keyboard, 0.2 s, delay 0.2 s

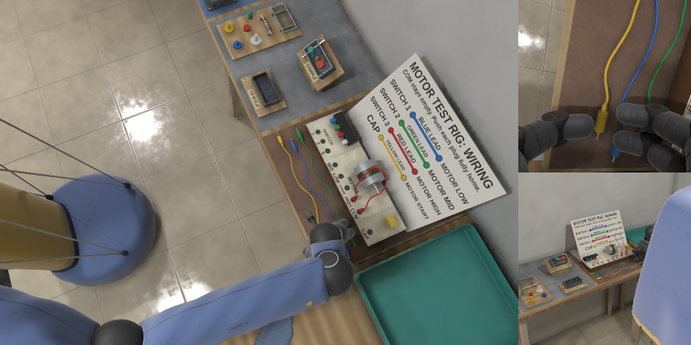R 205 1053 112, 22 97 10, 82 -24 52, 20, tips 0 -22 159, 15 21 160, -15 20 160. Base. Camera 1081, 0 96 29, 100 0 0

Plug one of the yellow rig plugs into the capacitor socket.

> d1 f8 k2 e1 j5 B 0 0 0.1
